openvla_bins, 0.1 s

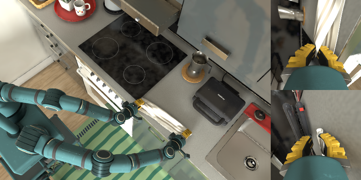R 285 246 1332, 66 -38 64, -30 65 70, 19. L 31 79 1407, 65 -40 65, -30 65 70, 0. Camera 2226, 3 -45 -89

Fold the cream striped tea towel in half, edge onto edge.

128 128 128 128 128 128 50 128 128 128 128 128 128 1
